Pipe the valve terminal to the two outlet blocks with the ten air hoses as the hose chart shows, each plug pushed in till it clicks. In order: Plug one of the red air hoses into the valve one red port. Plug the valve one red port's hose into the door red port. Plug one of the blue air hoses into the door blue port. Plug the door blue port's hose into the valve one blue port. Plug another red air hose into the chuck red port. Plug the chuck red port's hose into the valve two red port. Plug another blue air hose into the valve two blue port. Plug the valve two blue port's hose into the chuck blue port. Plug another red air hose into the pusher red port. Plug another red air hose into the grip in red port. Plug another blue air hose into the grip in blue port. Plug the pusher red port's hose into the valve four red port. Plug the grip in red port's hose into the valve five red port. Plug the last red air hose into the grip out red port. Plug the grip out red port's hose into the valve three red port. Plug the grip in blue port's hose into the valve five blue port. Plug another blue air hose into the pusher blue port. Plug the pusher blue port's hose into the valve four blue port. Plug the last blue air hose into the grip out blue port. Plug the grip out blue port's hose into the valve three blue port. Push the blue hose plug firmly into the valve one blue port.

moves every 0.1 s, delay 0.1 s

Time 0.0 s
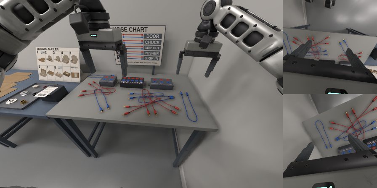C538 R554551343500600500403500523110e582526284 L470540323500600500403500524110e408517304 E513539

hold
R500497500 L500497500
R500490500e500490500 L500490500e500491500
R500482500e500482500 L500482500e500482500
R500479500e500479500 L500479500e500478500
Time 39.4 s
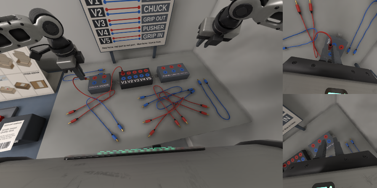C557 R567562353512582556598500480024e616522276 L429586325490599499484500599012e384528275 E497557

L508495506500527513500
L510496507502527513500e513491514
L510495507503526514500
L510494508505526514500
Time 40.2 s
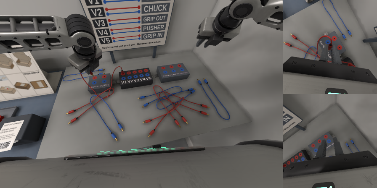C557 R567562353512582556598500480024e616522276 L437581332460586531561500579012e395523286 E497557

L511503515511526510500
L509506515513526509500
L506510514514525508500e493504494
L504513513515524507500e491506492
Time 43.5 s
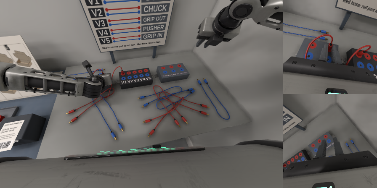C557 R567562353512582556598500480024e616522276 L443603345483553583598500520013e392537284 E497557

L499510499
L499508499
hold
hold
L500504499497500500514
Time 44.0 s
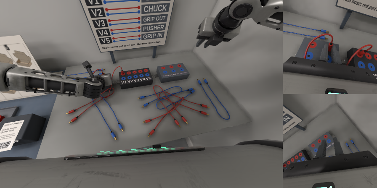C557 R567562353512582556598500480024e616522276 L443603345483554583598500520012e392537284 E497557

L500500497497500500511
L501490490
L503478481498499499500
L504473477494494498500e498482500
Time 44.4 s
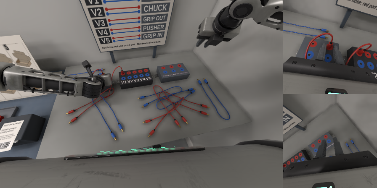C557 R567562353512582556598500480024e616522276 L444600341483556581598500520023e391534282 E497557

L501474477489488497500
L496479484484483495500
L491486493481480493500
L489494503481479491500
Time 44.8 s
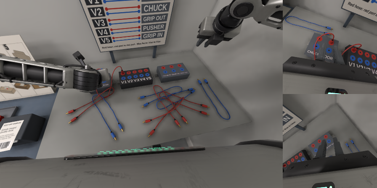C557 R567562353512582556598500480024e616522276 L443590333473571565592499539023e391526283 E497557

L489501510482478490500
L490504512483478488500
L491505511484479486500
L492504511485480485500
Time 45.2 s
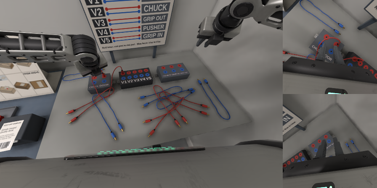C557 R567562353512582556598500480024e616522276 L438590337470589534574499567023e393526284 E497557

L494503512486480484500
L495503512488479483500
L495503512490479483500
L495502513491479482500
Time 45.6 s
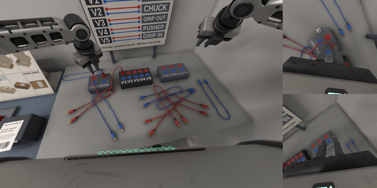C557 R567562353512582556598500480024e616522276 L435592343491599505546499589023e394529285 E497557

L495501514492479481500
L495501515494479481500
L496501517496479480500
L495501518498480480500
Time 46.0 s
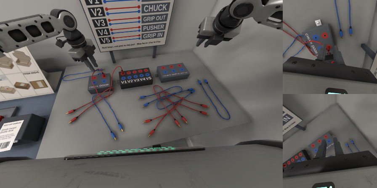C557 R567562353512582556598500480024e616522276 L433592350521598497515500599023e394533285 E497557

L494503520499480480500e498510497
L494508519501479479500e495513494
L495514517502480480500
L496518510502486487500
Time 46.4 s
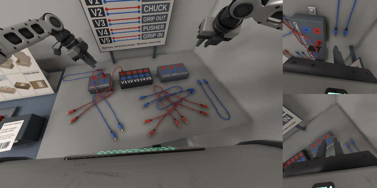C557 R567562353512582556598500480024e616522276 L431596358550586508484500599023e392540282 E497557

L499518504502493493500
L500512501501497497500
hold
hold
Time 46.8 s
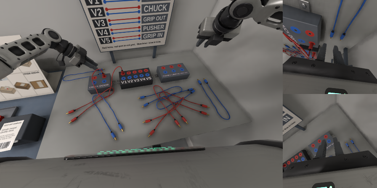C557 R567562353512582556598500480024e616522276 L430601359555583513477500597023e392544281 E497557

hold
L501511500
L501523500500499501500
L502527500
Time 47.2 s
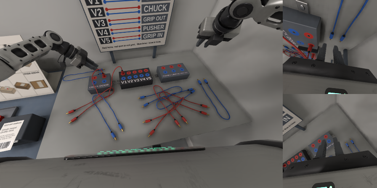C557 R567562353512582556598500480024e616522276 L431606359554583513477500597023e393546281 E497557

L500522500
L500517500500499500500
L500512500
L500507500
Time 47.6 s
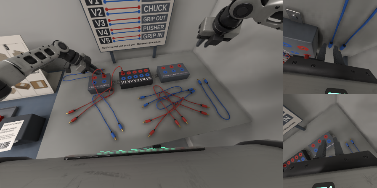C557 R567562353512582556598500480024e616522276 L431614359554583514475500597023e395550282 E497557

L499504500
hold
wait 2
L500500500500500500477
hold
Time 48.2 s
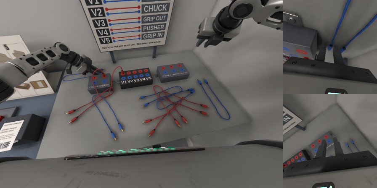C557 R567562353512582556598500480024e616522276 L431615359554583514475500597023e395550282 E497557

hold
hold
L500493500500501501500
L500481500500502502500e495487500
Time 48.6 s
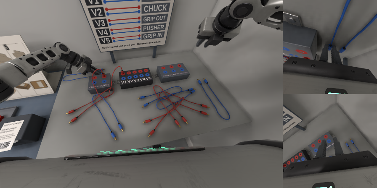C557 R567562353512582556598500480024e616522276 L431614359554583514475500597012e395550282 E497557

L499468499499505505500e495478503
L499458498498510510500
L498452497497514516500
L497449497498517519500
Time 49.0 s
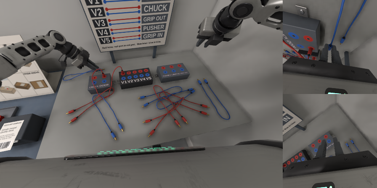C557 R567562353512582556598500480024e616522276 L430599358545589507486499599012e394538285 E497557

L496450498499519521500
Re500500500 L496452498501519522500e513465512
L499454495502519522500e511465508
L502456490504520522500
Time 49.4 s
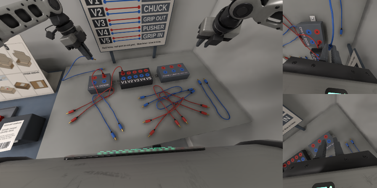C557 R567562353512582556598500480024e616523276 L429578357515599499515499599012e399524289 E497557

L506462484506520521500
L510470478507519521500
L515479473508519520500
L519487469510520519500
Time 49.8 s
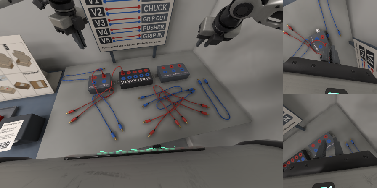C557 R567562353512582556598500480024e616522276 L432562349483598509544499590000e397514287 E497557

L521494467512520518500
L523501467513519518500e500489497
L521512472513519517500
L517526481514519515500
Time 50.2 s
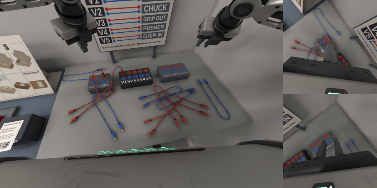C557 R567562353512582556598500480024e616522276 L441560335463586536569499573000e397510285 E497557

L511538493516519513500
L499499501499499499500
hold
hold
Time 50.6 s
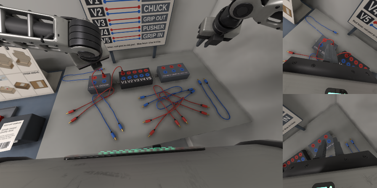C557 R567562353512582556598500480024e616522276 L444565333460579547576499565000e397511286 E497557

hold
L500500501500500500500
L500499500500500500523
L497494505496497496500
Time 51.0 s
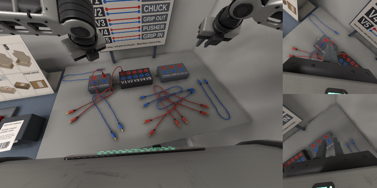C557 R567562353512582556598500480024e616522276 L444565332460579546576500566000e397511286 E497557

L492487513491492491500
L488485520488488486500
L487487524486486483500
L487491526487485481500
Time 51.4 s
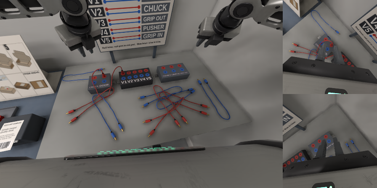C557 R567562353512582556598500480024e616522276 L440560339469591529566499575023e396511285 E497557

L488494526488484480500
L488498526490483480500
L488501527491483480500
L488505528493482480500
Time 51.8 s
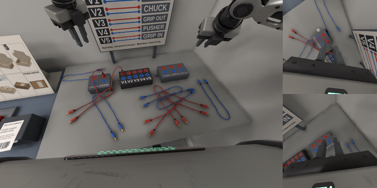C557 R567562353512582556598500480024e616522276 L434558352498600505541497591023e399515288 E497557

L488509529495481480500
L489517527497480480500
L491525524499479481500
L494533520501478483500e494521497
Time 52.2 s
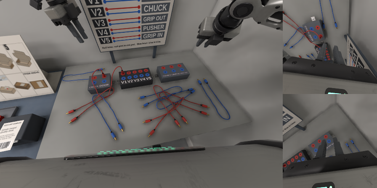C557 R567562353512582556598500480024e616522276 L430563362524597502515495599023e403522292 E497557

L497539515503477484500e485523491
L498544510504477486500
L500547506504477489500
L500544504504480493500
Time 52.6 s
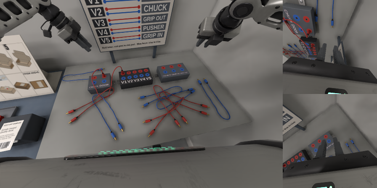C557 R567562353512582556598500480024e616522276 L429581368543589517479491597023e395534286 E497557

L499540503503485495500
L499533502502490497500
L500526501501494499500
L500516500
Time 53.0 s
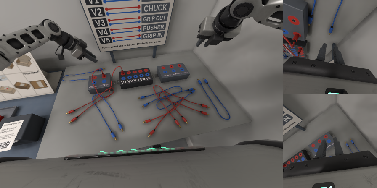C557 R567562353512582556598500480024e616522276 L429597370544585529459490591023e393542283 E497557

hold
hold
hold
hold
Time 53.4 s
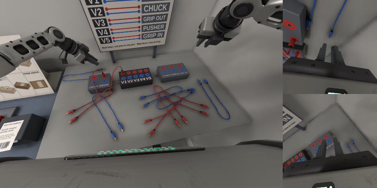C557 R567562353512582556598500480024e616522276 L429600370543585530458490590023e393542283 E497557

L500511500501503499500
L500523500502506497500
L500526500501506497500
L499522500501504498500
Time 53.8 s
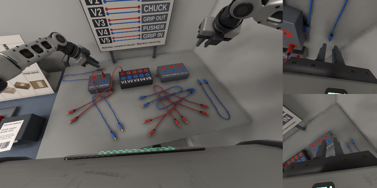C557 R567562353512582556598500480024e616522276 L428609370548583528464490593023e396547284 E497557

L500517500e506506503
L499513500
L499508501
L499505500
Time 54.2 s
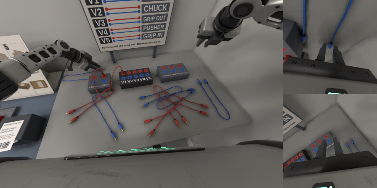C557 R567562353512582556598500480024e616522276 L428614370549583528465489593023e398550285 E497557

L500502500
hold
hold
L500500500500500500477
hold
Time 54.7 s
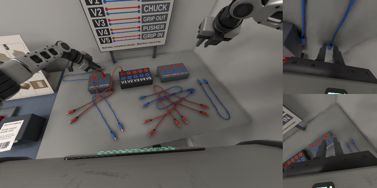C557 R567562353512582556598500480024e616522276 L428614370549583528465489593012e398550285 E497557

hold
hold
L500493500
L499481499500500501500
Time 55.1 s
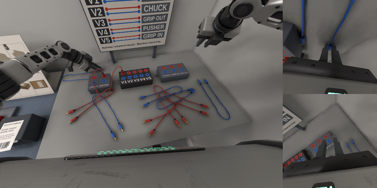C557 R567562353512582556598500480024e616522276 L428613370549583528465489593012e398549284 E497557

L497469498499502504500
L495460497497505507500
L491455496495506510500
L488453495495507513500e500467506
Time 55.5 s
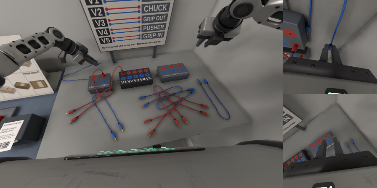C557 R567562353512582556598500480024e616522276 L426597368542588522471490595012e395540285 E497557

L485452493496508514500e500465505
L484451492496509515500
L483451491496509515500
L482451491497510516500
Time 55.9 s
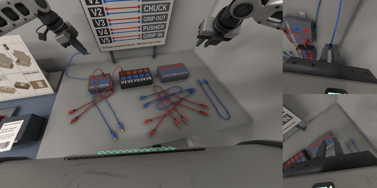C557 R567562353512582556598500480024e616522276 L418572364521597512488490599012e395526287 E497557

L481451492498511517500
L480451492498511517500
L480451491499511516500
L480451491500511516500e504470495
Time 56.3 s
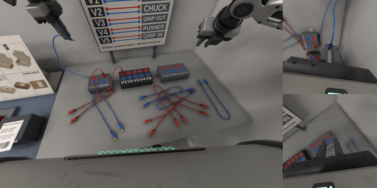C557 R567562353512582556598500480024e616522276 L409551361497600509507491599012e398514287 E497557

L480450490501512517500
L481450488501512517500
L482451488502512516500
L483451488503513515500
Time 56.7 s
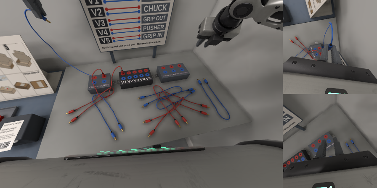C557 R567562353512582556598500480024e616522276 L401531356477596513525493597012e398502283 E497557

L485451486504513514500
L488451483504513514500e493478480
L494455477505513513500e488479473
L503462470506514512500e485478466
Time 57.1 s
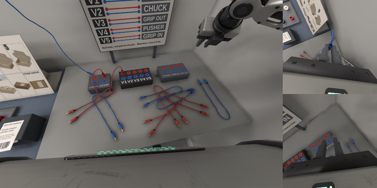C557 R567562353512582556598500480024e616522276 L396510348461589526546494589012e394493274 E497557

L513482468505514511500e482486465
L523509471505513510500e480500473
L528528478505513509500
L529537485505513508500
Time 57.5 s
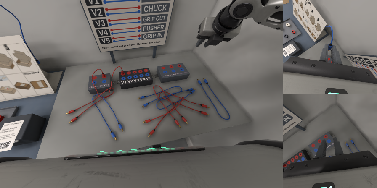C557 R567562353512582556598500480024e616523276 L407513335454577544566496575012e386492261 E497557

L528541490506513507500
L528544493506514506500
L527545495505514505500
L527545497505513505500e498511505
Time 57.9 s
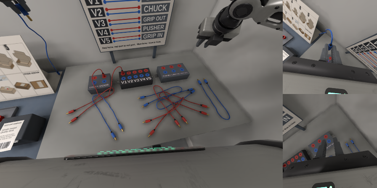C557 R567562353512582556598500480024e616522276 L419532332458568560580497560012e381499260 E497557

L527545499505512504500
L527546499504512503500
L526547499504512503500
L524546499504512503500
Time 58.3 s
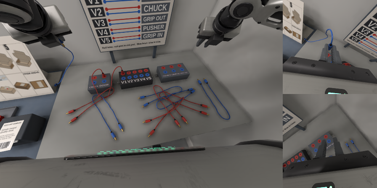C557 R567562353512582556598500480024e616522276 L429550332465562570589498546012e382504266 E497557

L524546499503512502500
L523547500503511502500
L522547503503510501500
L521547505502510501500
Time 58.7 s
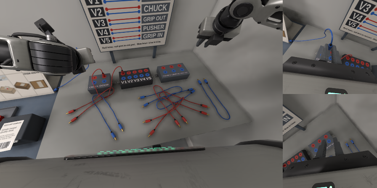C557 R567562353512582556598500480024e616522276 L439571332475558578595499531012e386514276 E497557

L518546506501509501500
L513543507501507501500
L507538506501505500500e504528507
L502530504e502526503
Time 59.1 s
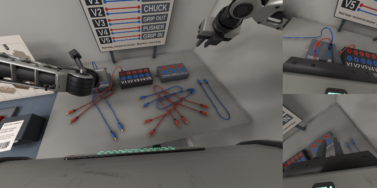C557 R567562353512582556598500480024e616522276 L445590335483556581598500520012e391525283 E497557

L500520502e502517501
L500510500
L499504499
hold
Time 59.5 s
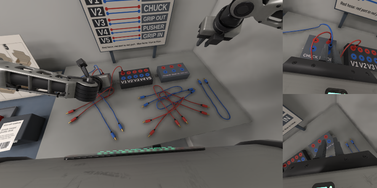C557 R567561353512582556598500480024e616522276 L445595335484556581598500520012e391530283 E497557

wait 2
L500501500
L499503499
L499505499
L500506500
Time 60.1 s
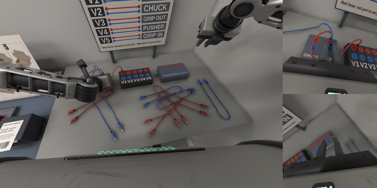C557 R567562353512582556598500480024e616522276 L445596335484556581598500520012e391531283 E497557

L500506500
L500505500
L500505499
L500506499
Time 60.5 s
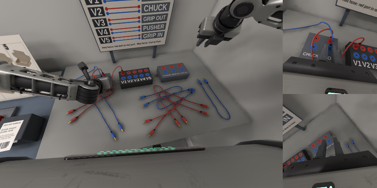C557 R567562353512582556598500480024e616522276 L445599335484556581598500520012e392532283 E497557

L500507499500500500500
L500508499
L500508499
L500509499e501508499
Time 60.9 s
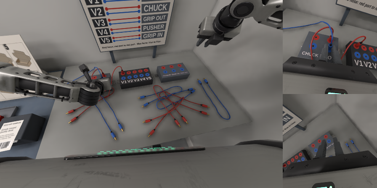C557 R567561353512582556598500480024e616522276 L445600335483554582598500520012e392534284 E497557

L499511499e499510497
L499512499
L499511499
L499513499
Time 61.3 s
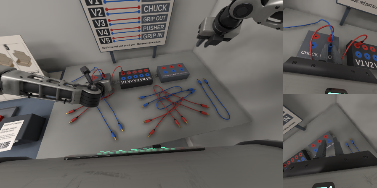C557 R567562353512582556598500480024e616523277 L445602336484553583598499520012e392537283 E497557

L500500500498500500500
hold
hold
hold
